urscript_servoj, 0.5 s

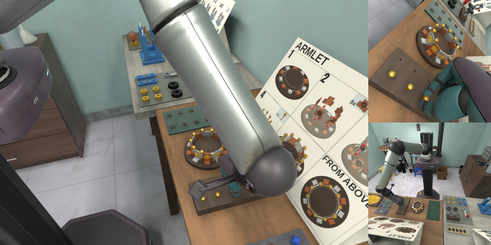R joints 22 73 -19 73 -122 -69 19, 516 -180 34, 11 0 -99, -1 100 0, 1, tips 15 34 125, 16 56 126, 7 44 74, -10 40 66, -22 39 59. Torso joints 808. Base. Camera 357 -486 525, 15 75 -64, 97 -24 -7
servoj([0.3780, 1.2810, -0.3259, 1.2738, -2.1302, -1.1973, 0.3266])
rq_move(254)
set_thumb([0.015, 0.034, 0.125])
set_index([0.016, 0.056, 0.126])
set_middle([0.007, 0.044, 0.074])
set_ring([-0.010, 0.040, 0.066])
set_little([-0.022, 0.039, 0.059])
set_torso([0.808])
set_base([0.000, 0.000, 0.0000])

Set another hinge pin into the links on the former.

servoj([0.3668, 1.2123, -0.3326, 1.3180, -2.1476, -1.2151, 0.3446])
rq_move(255)
set_thumb([0.017, 0.050, 0.119])
set_index([0.019, 0.041, 0.120])
set_middle([0.007, 0.044, 0.069])
set_ring([-0.010, 0.040, 0.061])
set_little([-0.020, 0.039, 0.055])
